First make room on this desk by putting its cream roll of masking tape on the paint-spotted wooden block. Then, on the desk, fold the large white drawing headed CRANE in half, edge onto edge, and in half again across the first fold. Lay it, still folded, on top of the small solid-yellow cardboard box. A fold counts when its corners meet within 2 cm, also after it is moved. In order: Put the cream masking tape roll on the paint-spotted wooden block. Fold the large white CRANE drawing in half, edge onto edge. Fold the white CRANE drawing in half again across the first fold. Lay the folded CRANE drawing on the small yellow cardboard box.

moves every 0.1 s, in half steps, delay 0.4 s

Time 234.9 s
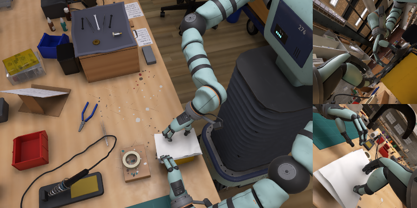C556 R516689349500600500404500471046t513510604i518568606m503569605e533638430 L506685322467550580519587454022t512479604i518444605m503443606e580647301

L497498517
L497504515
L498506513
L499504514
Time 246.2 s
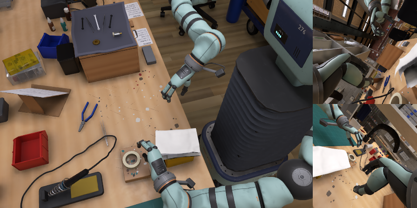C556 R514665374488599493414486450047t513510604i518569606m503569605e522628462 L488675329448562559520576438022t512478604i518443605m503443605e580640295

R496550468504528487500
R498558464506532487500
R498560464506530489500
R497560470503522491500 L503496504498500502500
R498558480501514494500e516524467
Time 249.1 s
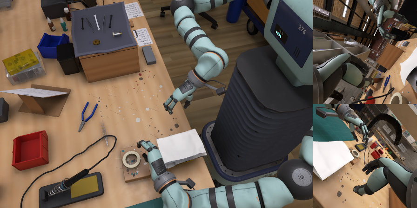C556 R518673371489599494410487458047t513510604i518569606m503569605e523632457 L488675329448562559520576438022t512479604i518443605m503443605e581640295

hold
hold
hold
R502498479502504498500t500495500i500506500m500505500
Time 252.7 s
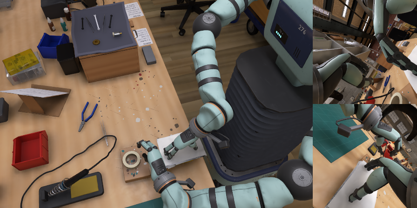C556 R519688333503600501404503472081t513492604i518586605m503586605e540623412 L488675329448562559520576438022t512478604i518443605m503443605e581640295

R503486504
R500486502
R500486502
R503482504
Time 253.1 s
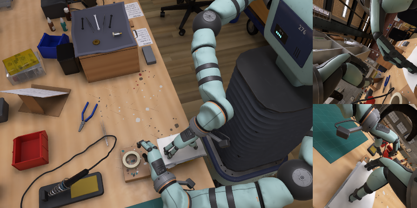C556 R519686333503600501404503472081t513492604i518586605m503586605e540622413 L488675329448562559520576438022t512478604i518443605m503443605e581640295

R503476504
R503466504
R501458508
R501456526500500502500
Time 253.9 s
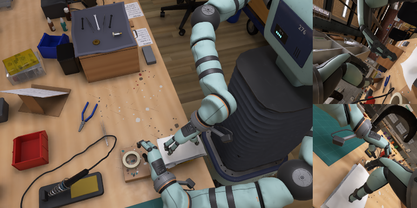C556 R519677334503600501404503472081t513492604i518586605m503586605e536616416 L488675329448561559520576438022t512478604i518443605m503443605e581640295

R505488574496488511500
R505488574496488511500
R503490575497488509500
R503490575497488509500
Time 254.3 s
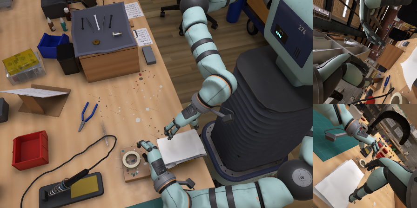C556 R519671347498600499406497466081t513492604i518586605m503586605e527612431 L488675329448562559520576438022t512478604i518443605m503443605e581640295

R503490573497488509500
R503490562497490509500
R503492550499492506500
R503496528499494504500
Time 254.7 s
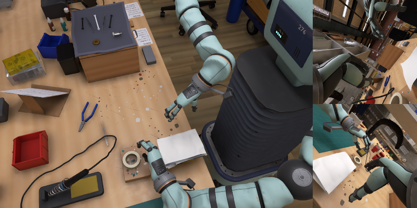C556 R519669363490599494410489457081t513492604i518586605m503586605e522610447 L488675329448562559520576438022t512478604i518443605m503443605e581640295

R502498510
hold
hold
Lt501494500i500496500m500496500
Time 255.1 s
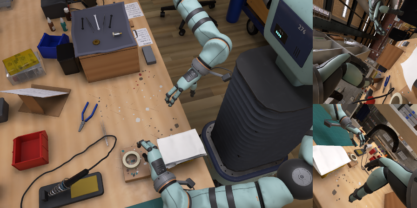C556 R519668375485598491414482451081t513492604i518586605m503586605e520610458 L488675329448562559520576438022t512478604i518443605m503443605e581640295

Lt500495501
Lt500495500i500496500m500495500
Lt501494500i500497500
hold
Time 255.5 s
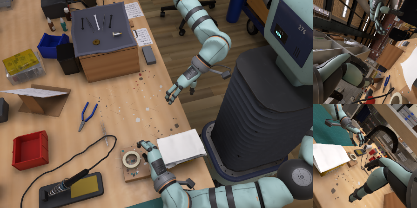C556 R519668375484598491415482451081t513492604i518586605m503586605e520610458 L488675329448562559520576438022t512478604i518443605m503443605e580640295

hold
hold
hold
hold
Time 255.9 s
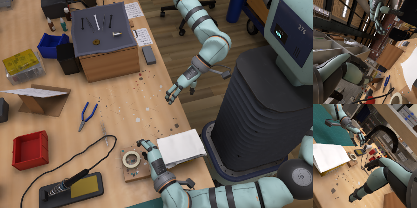C556 R519668375484598491415482451081t513492604i518586605m503586605e520610458 L488675329448562559520576438021t513472605i518439605m503438605e581640295

R501500484t500507500i500493500m501494500 L506502497505498495500
R501504461t500513500i500487500m501488500 L509508492510498490500
R503508449500500502500t500513500i500487500m500488500 L510510490512498490500
R503508447498500502500t500512500i500489500m500488500 L510510490512496490500
R503506447t500504500i500497500m500498500 L511510492512496490500
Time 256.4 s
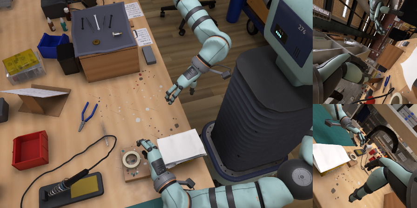C556 R519668373484598491415482451079t513493604i518585605m503585605e520610457 L488675328448561560521577439019t514469605i518438605m503438605e581640295

R505506446498500502500t500502500i500498500m500499500 L511510492512496488500
R505508446t500501500i500499500m500499500 L509510492512498488500
R502508445496500503500t500507500i500495500m500497500 L509510492512498490500
R502508445496500503500t500502500i500498500m500498500e518512452 L511510494512496490500
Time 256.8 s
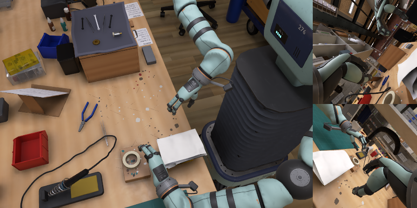C556 R519670361484598491415481451051t513508604i518570605m504572605e522614446 L490678326452559565529580448019t514469605i518438605m503438605e581642296

R503508447t500503500i500498500m500499500e521510449 L511510494512496488500
R503510449498500502500t500499500i500501500m500498500e522514453 L511510494512498488500
R504514453e523518457 L511510496512498490500
R502524465498500502500e520522466 L512512498512496490500
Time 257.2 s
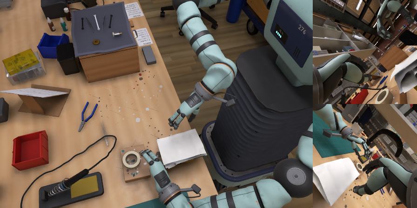C556 R519673349482598490415480451045t513511604i518568605m504570605e526617434 L492681324456557569537582456019t514469605i518438605m503438605e581645298

R500530478e518524476 L512510500512496490500
R502532489e512524488 L514510499512498488500
R502532500e507522495 L514510501512498488500
R503528504 L513512502512496490500
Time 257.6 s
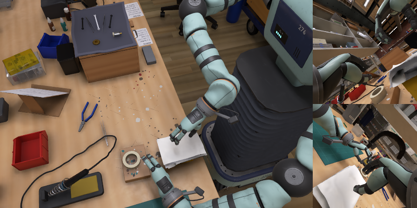C556 R519677338481598490415479452046t513510604i518568605m504569605e531620425 L494685322459554574545582465019t514469605i518438605m503438605e582647299

R502520502 L513512502512496490500
R501516504 L513510502510498490500
R501510504 L511506504509498492500
L507502505505498495500
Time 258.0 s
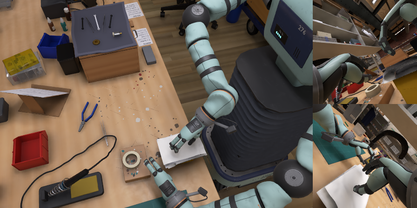C556 R520685336481598490415478452046t513510604i518568605m504569605e533625423 L496688322462550578553581474019t514469605i518438605m503438605e583650299

R502498502 L505498503
hold
hold
L511500504
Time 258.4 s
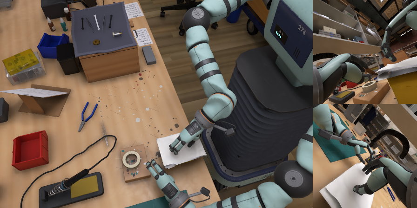C556 R519688336481598490415478452046t513510604i518568605m504569605e533627422 L498690322464547580558579481019t514469605i518438605m503438605e585652299

L517504505
L517500505
L515496505
L513496506
L511494504
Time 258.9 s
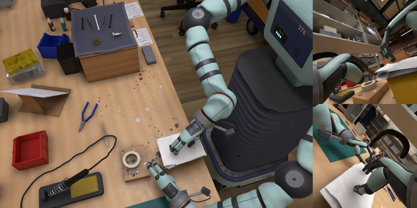C556 R519688336481598490415478452046t513510604i518568605m504569605e533627422 L499691322464547580559579481019t514469605i518438605m503438605e586652298

L507492505e498492498
L505490503
L505486503
L505486503
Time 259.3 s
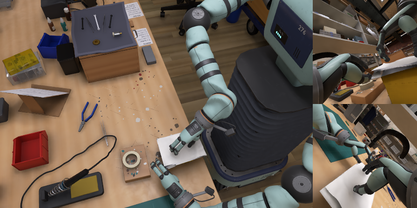C556 R520688336481598490415478452046t513510604i518568605m504569605e533627422 L501692322463547580559579481019t514469605i518438605m503438605e589652296

L503486504
L503484504
L503484504
L505486505
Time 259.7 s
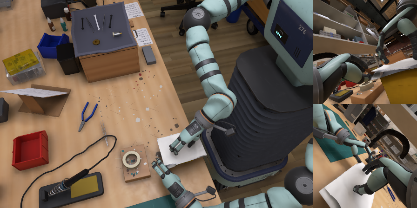C556 R519688336481598490415478452046t513510604i518568605m504569605e533627422 L502690322464547580559579481019t514469605i518438605m503438605e590650294

L509490506
L514492508
L516494509
L516498509
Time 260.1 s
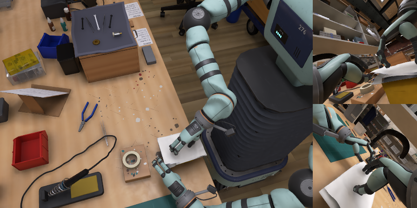C556 R519688336481598490415478452046t513510604i518568605m504569605e533627422 L502688323464547580559579481019t514469605i518438605m503438605e592649292

L516500507
L513498506
L509498504
L505498503
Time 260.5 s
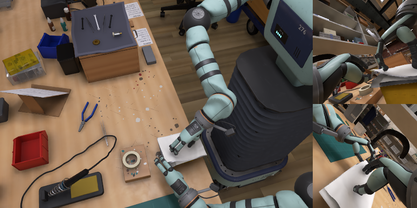C556 R519688336481598490415478452046t513510604i518568605m504569605e533627422 L505687324463547580559579481019t514469605i518438605m503438605e595649290

hold
L503496504
hold
hold
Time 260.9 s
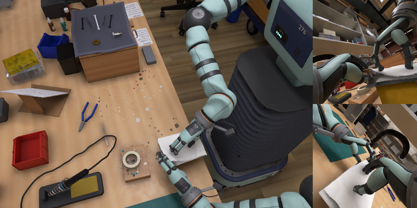C556 R519688336481598490415478452046t513510604i518568605m504569605e533627422 L507688324464547580559579481019t514469605i518438605m503438605e596649289

L498496502
L494494501
L494494501
L494494501
L494494501
L496494501
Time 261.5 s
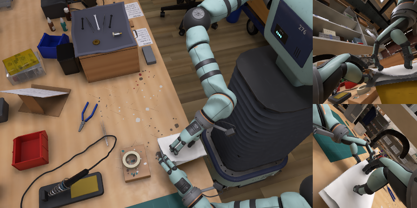C556 R520688336481598490415478452046t513510604i518568605m504569605e533627422 L507688325464547580559579481019t514469605i518438605m503438605e596649290

L498494500
L500494502
hold
hold
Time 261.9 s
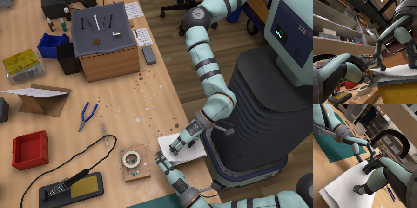C556 R519688336481598490415478452046t513510604i518568605m504569605e533627422 L505687324464547580559579481019t514469605i518438605m503438605e594649291

L500496502
L498498500
L494498501
L492498501
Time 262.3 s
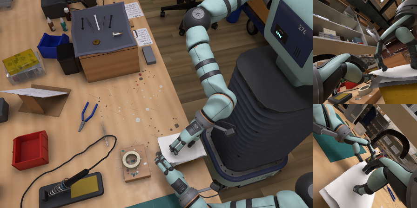C556 R519688336481598490415478452046t513510604i518568605m504569605e533627422 L504687324464547580559579481019t514469605i518438605m503438605e594649291

L494500499
L494500499
L494498501
L494498501
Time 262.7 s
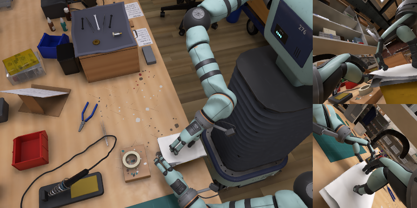C556 R519688336481598490415478452046t513510604i518568605m504569605e533627422 L503687324464547580559579481019t514469605i518438605m503438605e592649292

L494498499
L494498501
L494498501
L494496499
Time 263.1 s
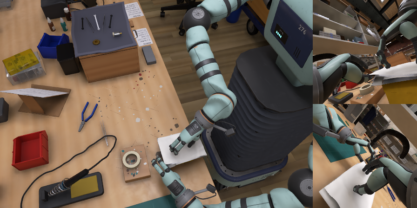C556 R519688336481598490415478452046t513510604i518568605m504569605e533627422 L501688323464547581559579481019t514469605i518438605m503438605e590650294

hold
hold
L499492504
L494488503
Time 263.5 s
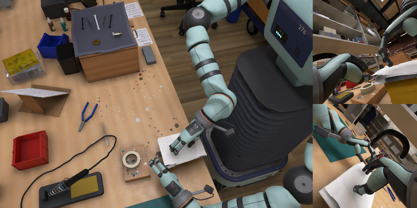C556 R519688336481598490415478452046t513510604i518568605m504569605e533627422 L500689322464547581559579481019t514469605i518438605m503438605e587650296

L496484503
L503482504
L509480504
L513484504
